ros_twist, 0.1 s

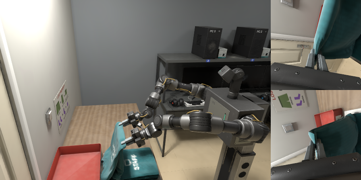R 791 -106 296, 91 0 -42, -42 0 -91, 8. L 792 95 296, 91 -1 -42, -42 0 -91, 8. Base. Camera 879 969 1025, -16 -91 -39, -99 16 2

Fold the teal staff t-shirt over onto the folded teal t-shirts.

right_twist: {linear: {x: -0.163, y: 0.003, z: -0.159}, angular: {x: 0.00, y: 0.00, z: 0.00}}
right_gripper: {position: 0.005}
left_twist: {linear: {x: -0.150, y: -0.009, z: -0.158}, angular: {x: 0.00, y: 0.00, z: 0.00}}
left_gripper: {position: 0.006}
cmd_vel: {linear: {x: 0.000, y: 0.000}, angular: {z: 0.00}}
